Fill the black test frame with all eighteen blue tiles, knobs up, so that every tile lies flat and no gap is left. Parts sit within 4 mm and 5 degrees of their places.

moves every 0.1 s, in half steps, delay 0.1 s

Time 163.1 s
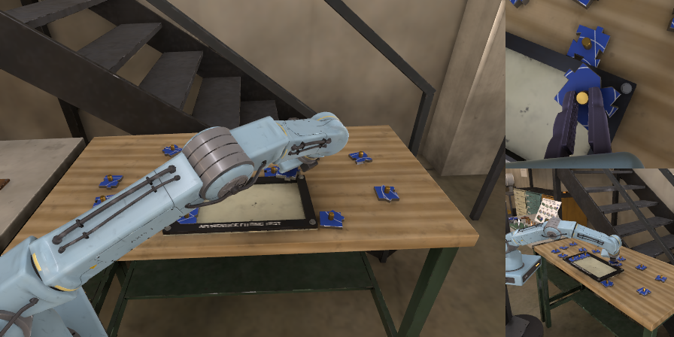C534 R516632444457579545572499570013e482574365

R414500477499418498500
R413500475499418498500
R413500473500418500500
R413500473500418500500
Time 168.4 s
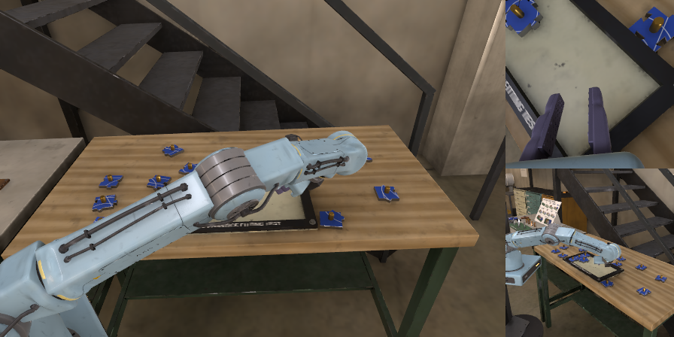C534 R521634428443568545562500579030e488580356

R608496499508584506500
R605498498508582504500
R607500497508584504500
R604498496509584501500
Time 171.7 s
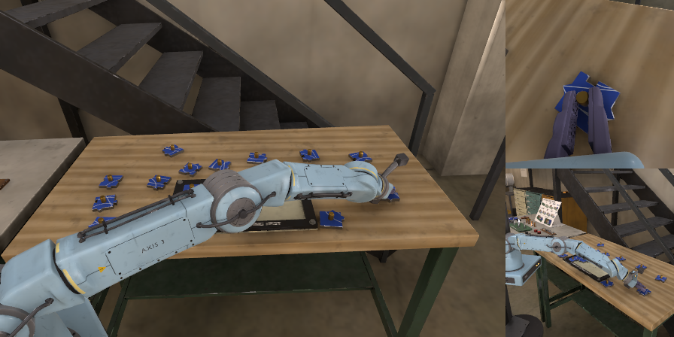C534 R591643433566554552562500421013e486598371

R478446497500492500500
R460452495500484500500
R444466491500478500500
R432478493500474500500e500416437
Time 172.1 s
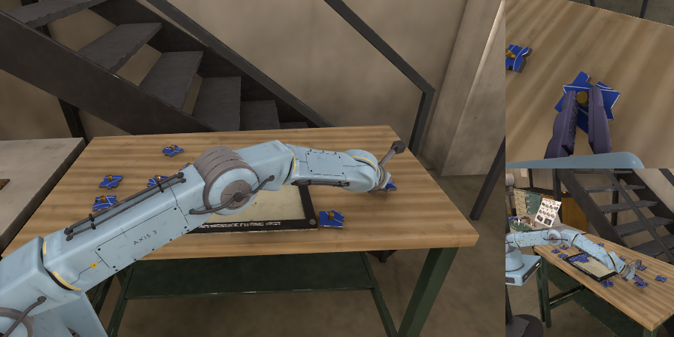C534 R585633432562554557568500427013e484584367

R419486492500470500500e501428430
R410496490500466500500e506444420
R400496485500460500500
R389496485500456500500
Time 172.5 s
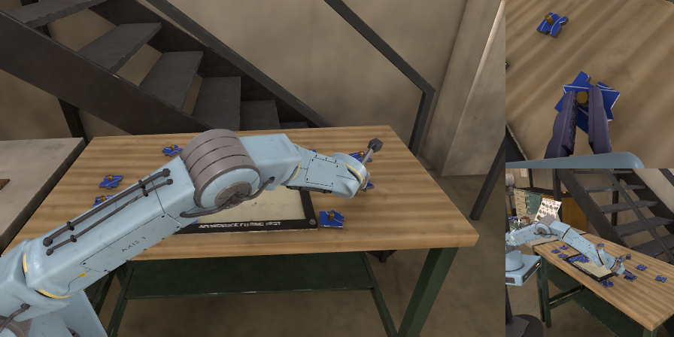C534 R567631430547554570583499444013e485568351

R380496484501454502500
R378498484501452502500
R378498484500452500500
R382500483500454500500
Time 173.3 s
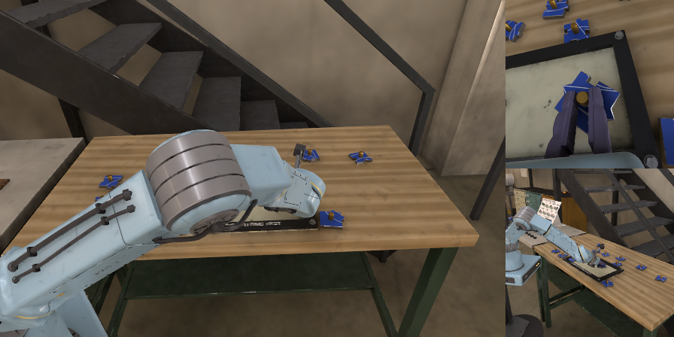C534 R515631422492555583600500510013e483554326

R378500482500452500500
R380502482501452502500
R380502482501454502500
R382500483500456500500
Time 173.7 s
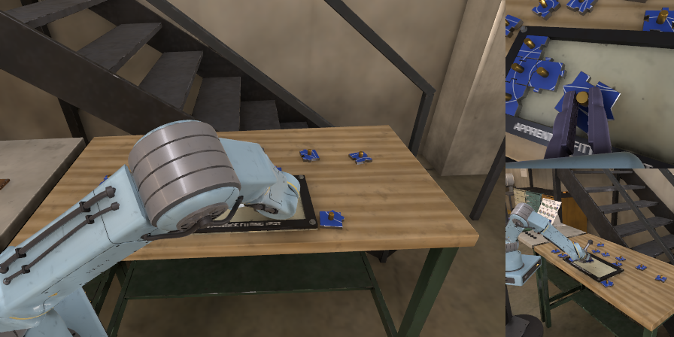C534 R485631417461554574588499547013e479549323

R402502485498462501500
R421506487498470501500e499498509
R448518490501480502500
R475530496501490502500
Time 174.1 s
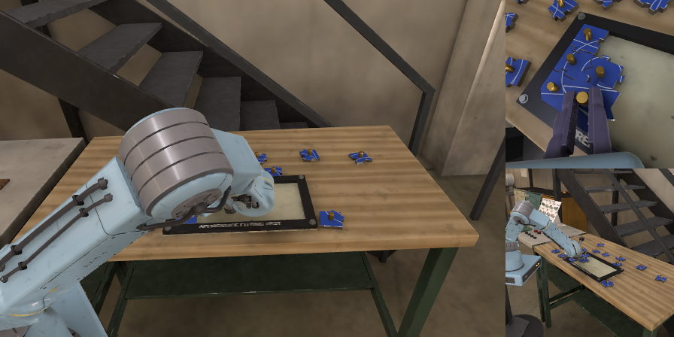C534 R467633414445555563575500566013e479549325

R492530501
R497526499
R499516498
hold
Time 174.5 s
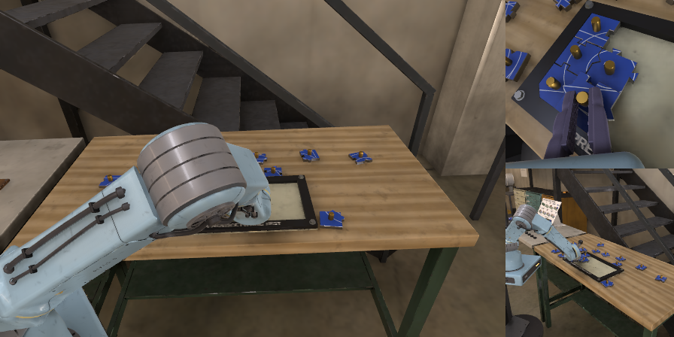C534 R466638414444554562574500567013e481552326

hold
hold
R502500499500498500500
R501502497
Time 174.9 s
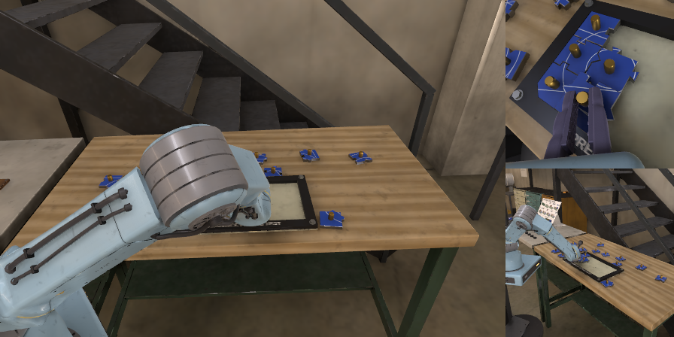C534 R466639414444555562574500567013e482553326

R499504496500496500500
R499506496
R500508500
R502510499
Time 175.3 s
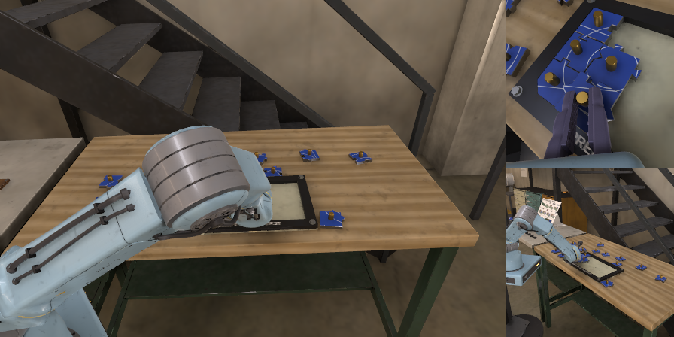C534 R466640414443555561573500569013e482554326

R502510499
R500512500
R500512500
hold
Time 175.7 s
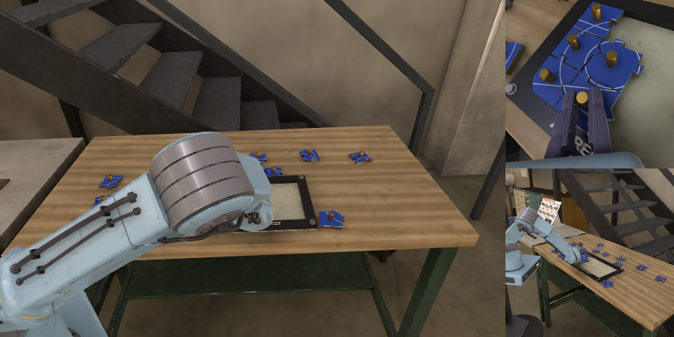C534 R466643414442555561573500569013e483556327

hold
R502500499
hold
R500500500500500500514
R500500500500500500508
hold
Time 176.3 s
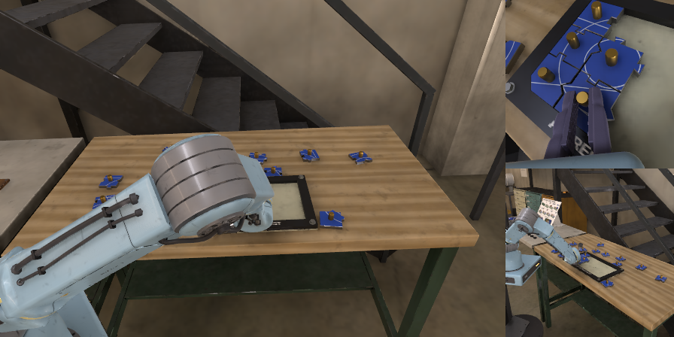C534 R466643413443555561573500569013e484556327

hold
R500500500500500500509
R503492501
R503478503
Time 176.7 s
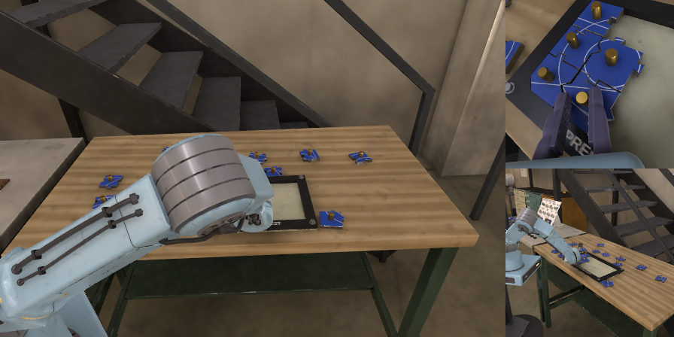C534 R466643414442555561573500569022e484556327

R501466502
R501460502
R506468513497504499500
R513482527494510496500
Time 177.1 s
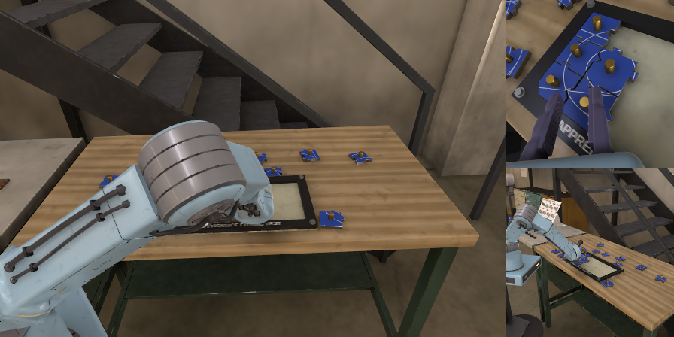C534 R467637414443555561573500569030e481551327

R524494551489520493500
R535500573486530490500
R545502590481536487500
R551502599477540489500e459480596
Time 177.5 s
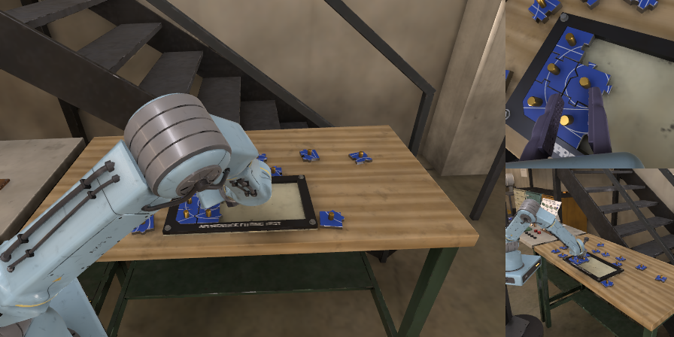C534 R472634425455562564582500557030e476547336

R549502600477540489500
R547502596478540491500e448492607
R546500592478538493500e450504602
R546500592477538495500e454518600
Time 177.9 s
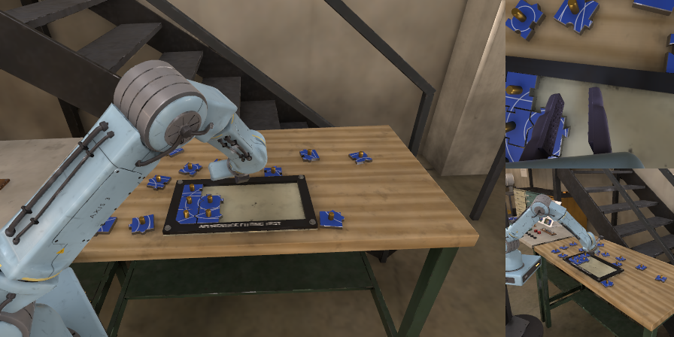C534 R483635446479576562595501531030e466544358

R545504590475538496500e458532599
R544508586478536497500e456546601
R544512584478534499500e455560604
R538516574479532501500e463572595
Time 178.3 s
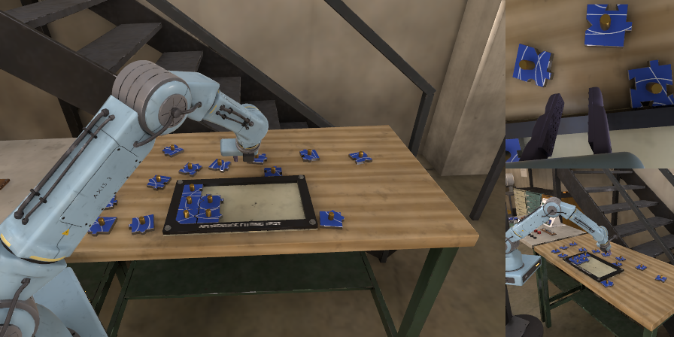C534 R493635465497586551600501504030e456551380

R532522563483526499500
R522522541489518499500
R512516523494510500500
R504508507
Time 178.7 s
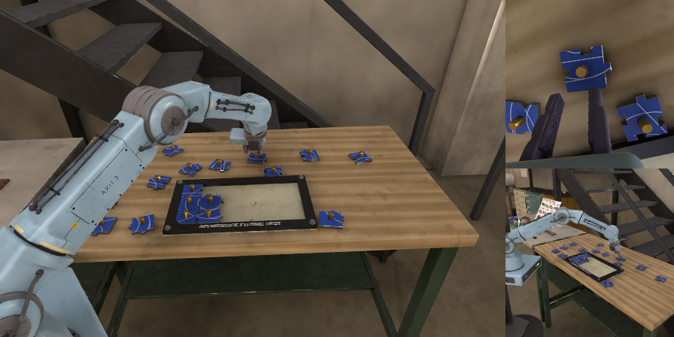C534 R499639479506592540599501485030e451566396

hold
hold
hold
R503506508
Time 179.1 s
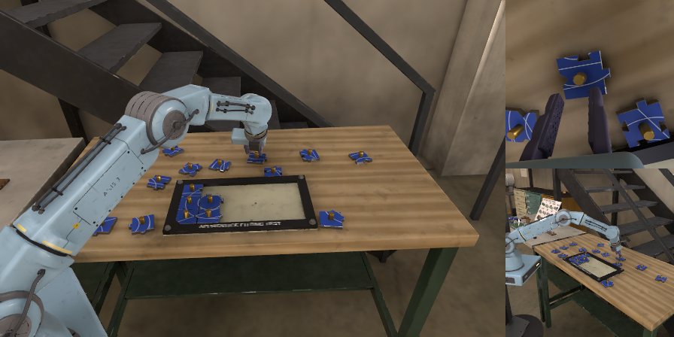C534 R500640480506592538599500483030e450568398

R506514513
R503520516
R501520515
R496518514
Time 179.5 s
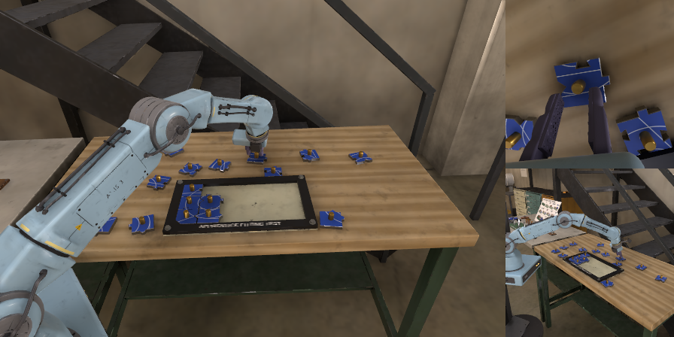C534 R501642482506592538599500483030e451572399

R497512510500502500470
R498504505
hold
hold
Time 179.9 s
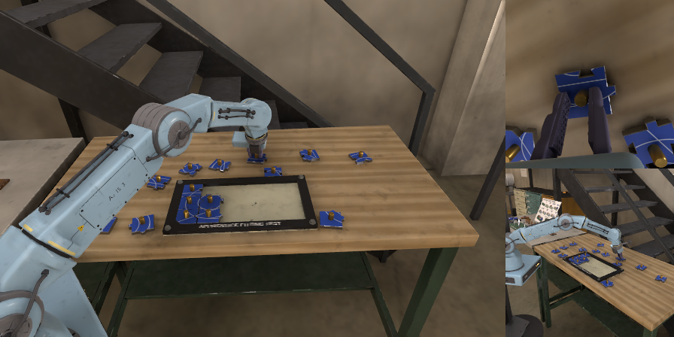C534 R500645485507592538598500482014e451576401

hold
hold
R502498499
R502488499
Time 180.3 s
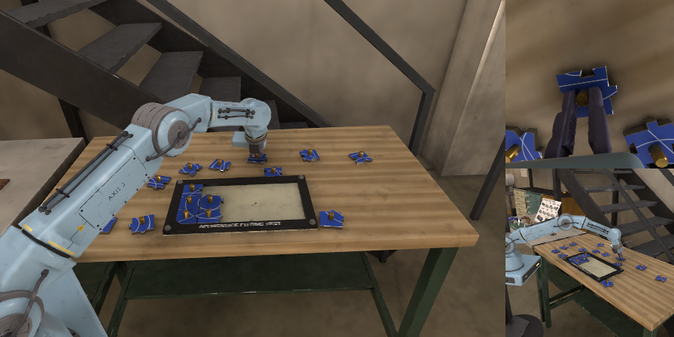C534 R500645485507592538598500482013e451576401

R499474498500498500500
R497454497500492500500
R494444494500484500500
R487452487502466499500
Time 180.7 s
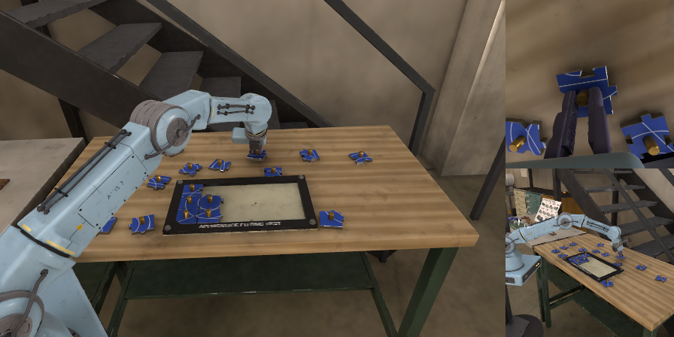C534 R500638484505592538599500487013e451572399

R480462479502448499500
R475480470500432500500
R470492468500422500500
R468500467500418500500
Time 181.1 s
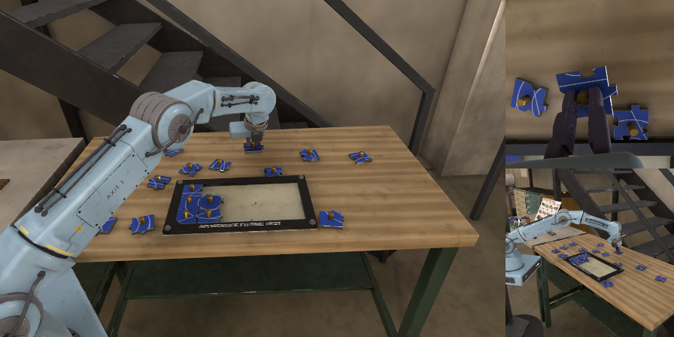C534 R496632480492592538598500522013e454568395

R467500465500414500500
R467500465500414500500
R467500465500416500500
R466500463500416500500
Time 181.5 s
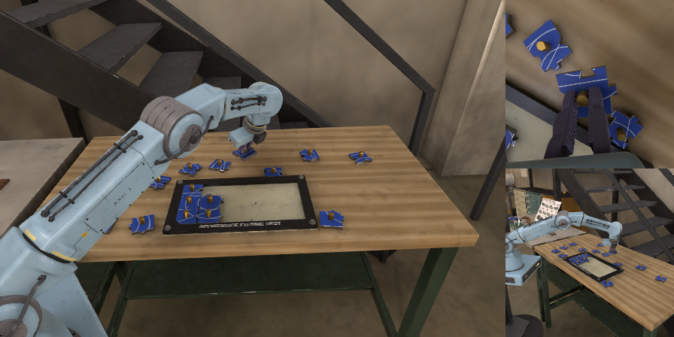C534 R489632472471592525565500576013e459571393

R466500461500414500500
R464500462500416500500
R463500460499416498500
R464500457499414498500
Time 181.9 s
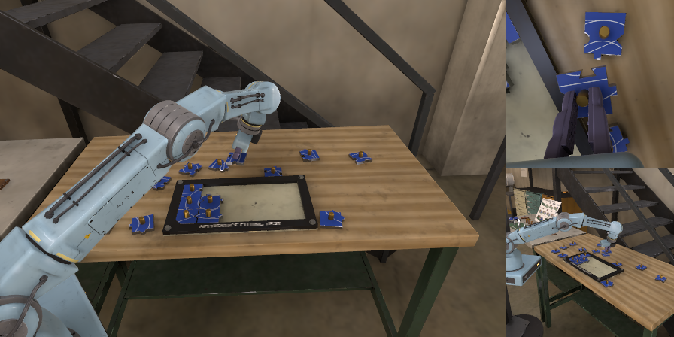C534 R482632464461592503508500600013e458573394

R465500459500414500500
R465502459500414500500e484472497
R464500457499414498500e482462491
R466498457499414498500
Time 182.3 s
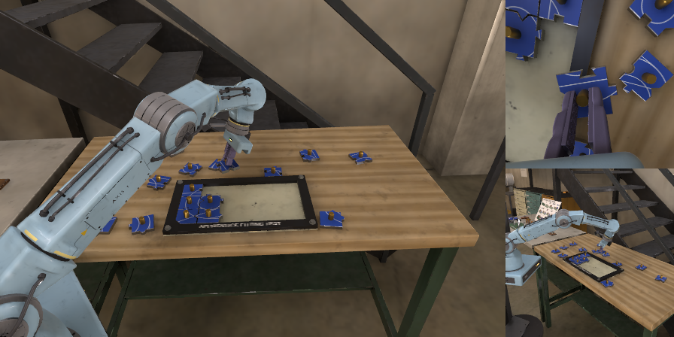C534 R473632454469592477440500580013e454566394

R466500457499414498500
R469500458499418498500
R471498459499422498500
R476502466500432500500
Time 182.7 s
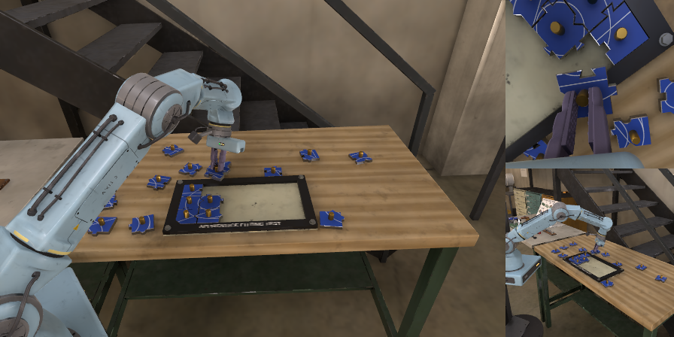C534 R467632445487592463407501536013e450557391

R480506473500448500500
R490520484500470500500
R496530493502484499500
R497532499
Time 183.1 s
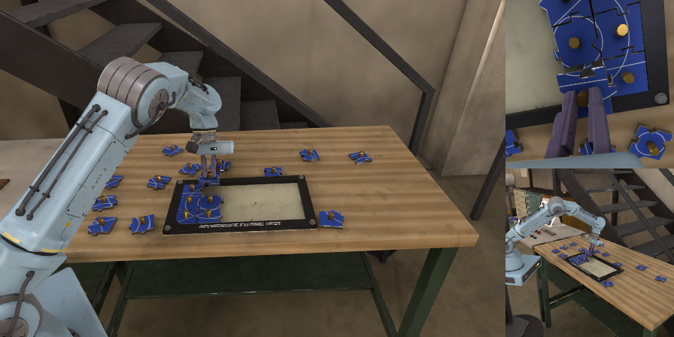C534 R463635439502592461400500495013e447551388

R498524501
R498512501
hold
R500498500
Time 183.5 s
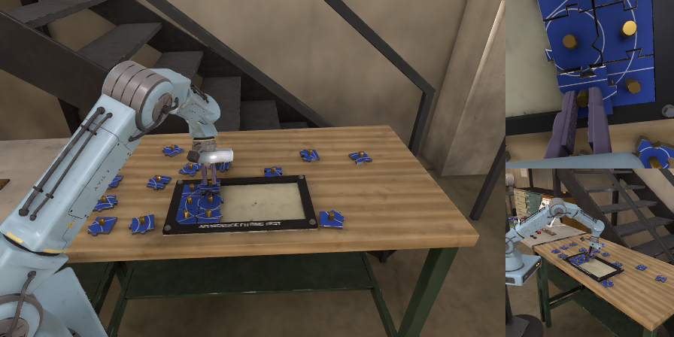C534 R463640439503592461400501494013e447553389

hold
hold
R504500499
R508502497
R506506498
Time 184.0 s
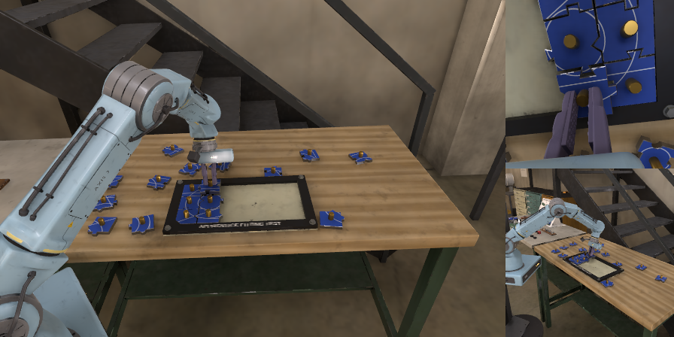C534 R464640439503592461400501494013e448553389

R502508499
R500510500
R500510500
R500510500
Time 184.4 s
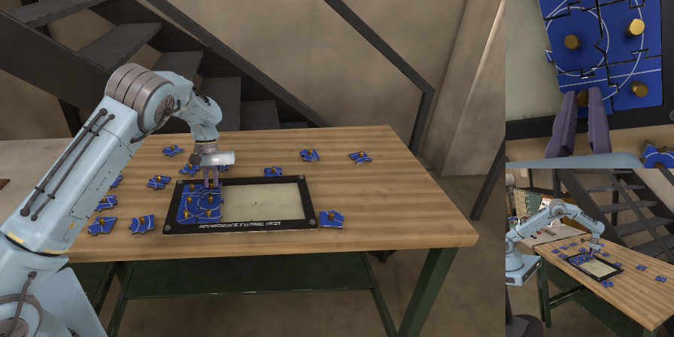C534 R464642439503592461400501494013e448554389

R500508500
hold
hold
hold
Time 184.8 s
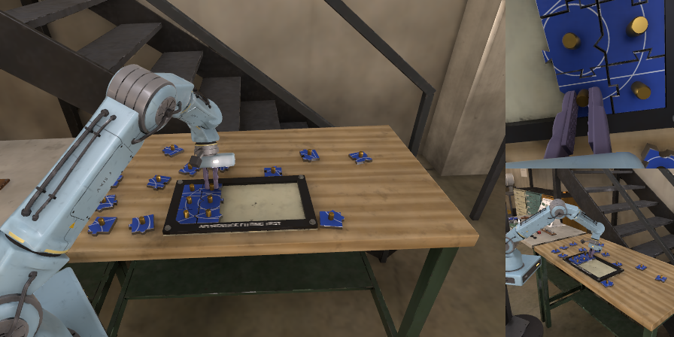C534 R464643439503592461400501494013e448554390

R500498500
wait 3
R500500500500500500514
R500500500500500500508
hold
hold
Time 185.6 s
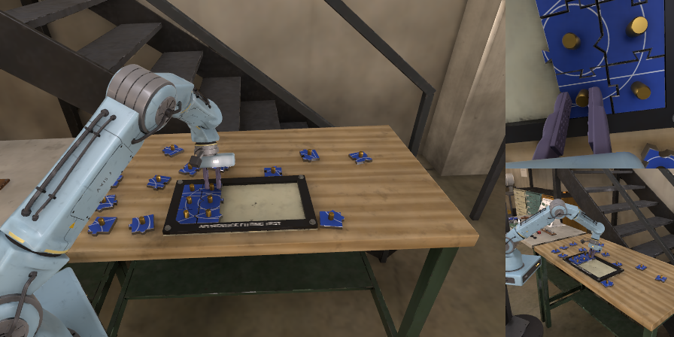C534 R464643439503592461400501494021e449554390

R500496500500500500509
R497486499
R496476499
R496466499
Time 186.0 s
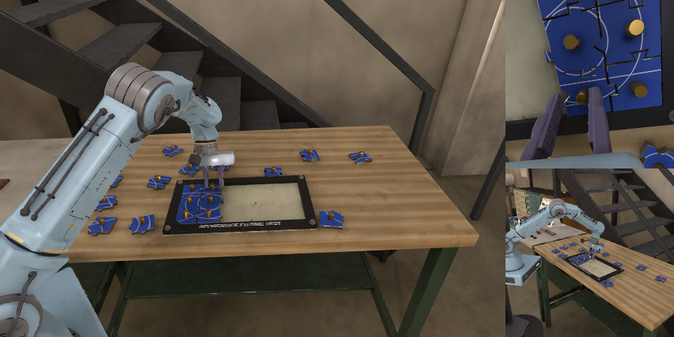C534 R464641439503592461400501494030e448554389

R492464503500496500500
R478474503502486499500
R456488507507472502500
R428496512511456502500
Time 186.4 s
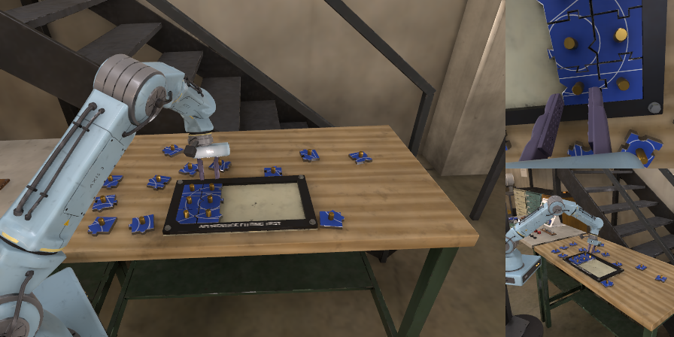C534 R460635439506593463401501486030e445549388

R404500516514444504500
R386500520515434506500
R378498520516426509500
R378498520515426512500e473482496
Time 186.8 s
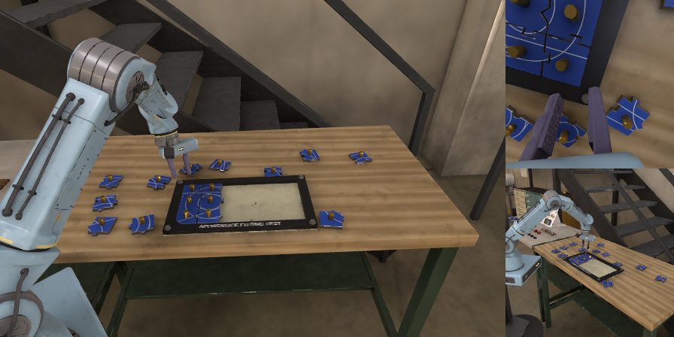C534 R435635444516597480421500438030e435541386

R376500521513426513500e478490503
R376500521511426515500
R379502522508426516500
R382508521506428517500
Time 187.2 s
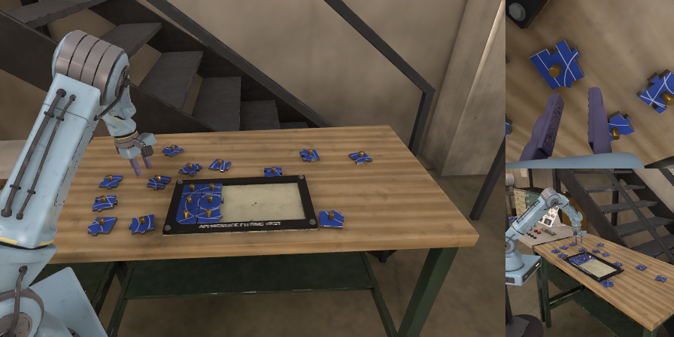C534 R408635448511599496468500405030e430540388

R389514521504434518500
R410518516501446515500
R435522514499460511500
R463520508500478506500
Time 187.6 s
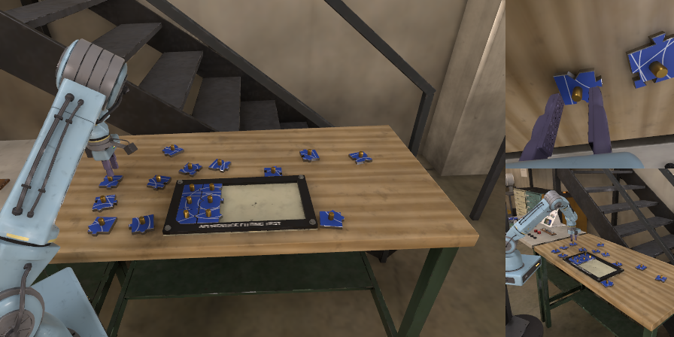C534 R389638451502600499507499400030e428544393

R484514503501490504500
hold
hold
hold
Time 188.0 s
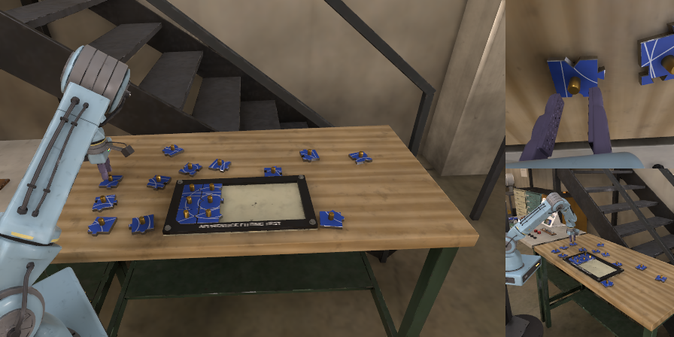C534 R385641452500600500515500401030e427547396

R503506508
R505512513
R504520511
R502522506
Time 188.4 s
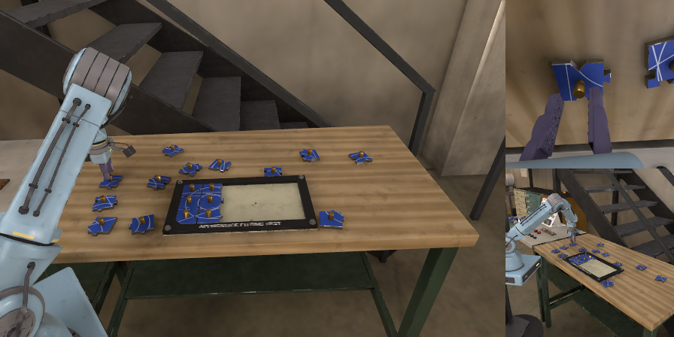C534 R386643454500600500514500401030e427549398

R500518506
R500510506500502500470
hold
R500502500
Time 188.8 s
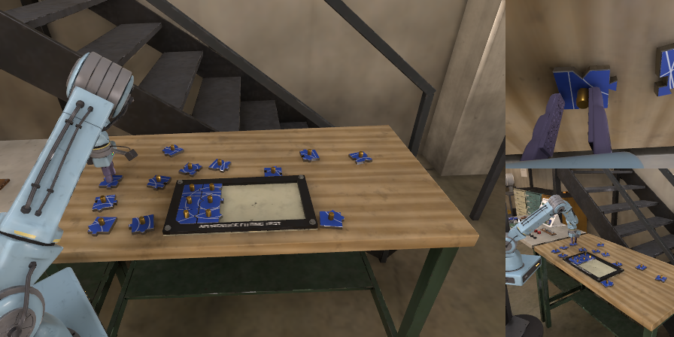C534 R386646455500600500514500401026e427551399

hold
hold
hold
R500500500
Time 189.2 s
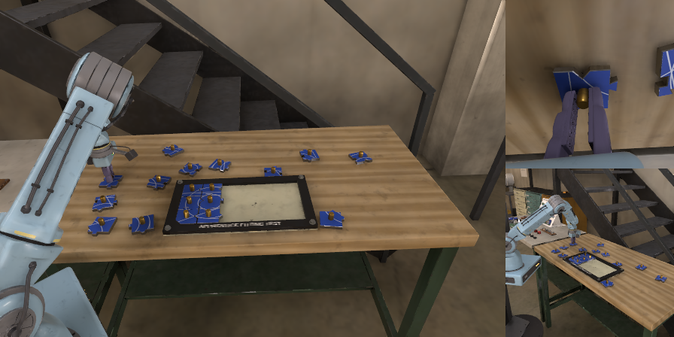C534 R386646455500600500514500401013e427551399

R500488500
R502474499e507490489
R507456496500506500500
R516446492500516500500
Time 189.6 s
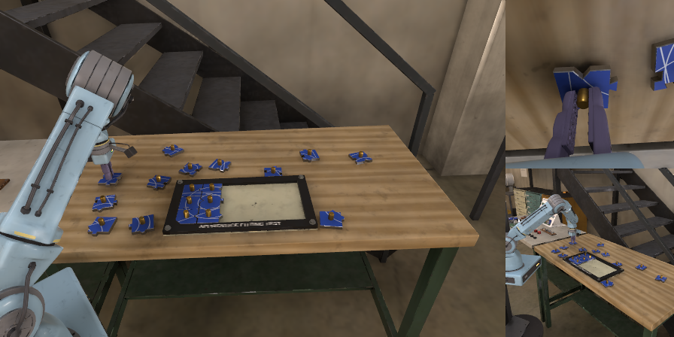C534 R386642455500600500513500401013e427550398

R532450483500534500500
R554464473500552500500
R571482465500568500500
R580494462500578500500
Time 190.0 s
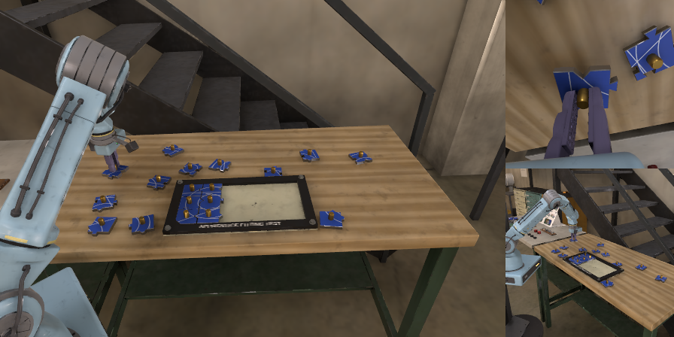C534 R395633451500600500482500402013e430542390

R586500460498582501500
R586500460498584501500e524474454
R588498460500586500500
R586498462499582498500
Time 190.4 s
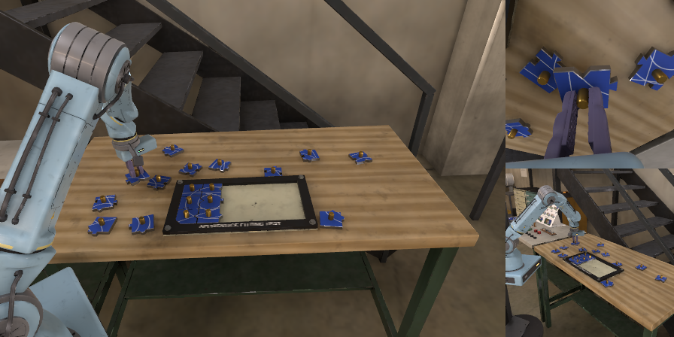C534 R414633442500600500427500432013e435535380

R588498461497584499500
R589500463498584501500
R589498463500582500500
R591500463500584500500
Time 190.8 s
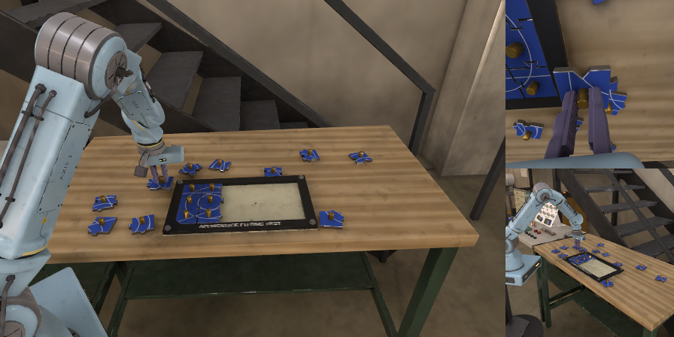C534 R434633433500600500401500490013e438531371

R589498463500584500500
R591498463498582501500e517496475
R595498461497584499500e519500476
R595500461497584499500e517500482
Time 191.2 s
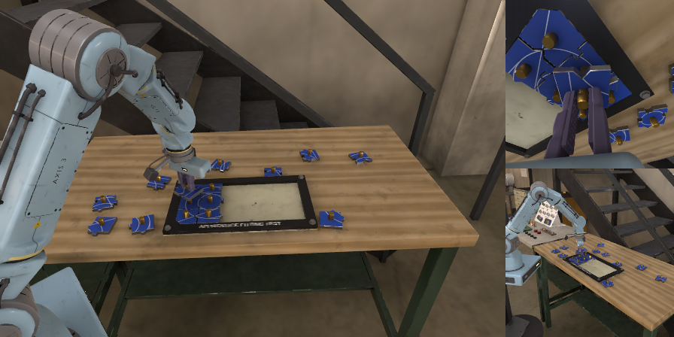C534 R454633425500600500414500552013e441529365

R591500463500582500500
R588498461500580500500
R575502466500566500500
R557506476500550500500
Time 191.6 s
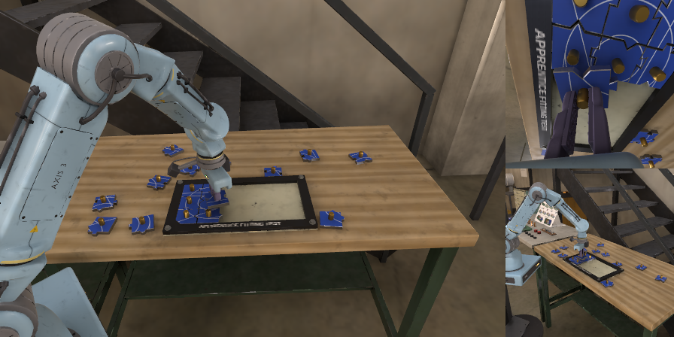C534 R474633417500600499460501592013e445529361

R535516486498530501500
R517524494498514501500
R506526498
R499520498
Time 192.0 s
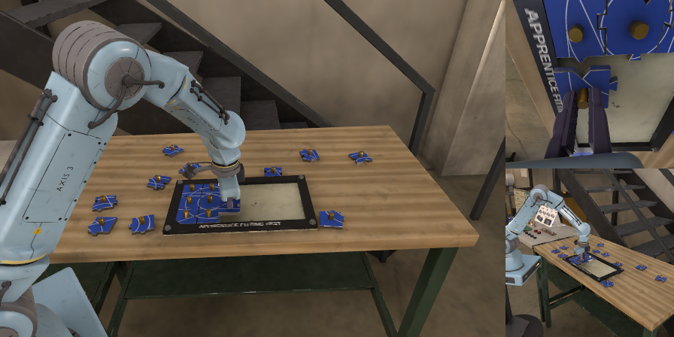C534 R481638414500600498479502598013e449532363

R498510501
hold
R500498500
hold
hold
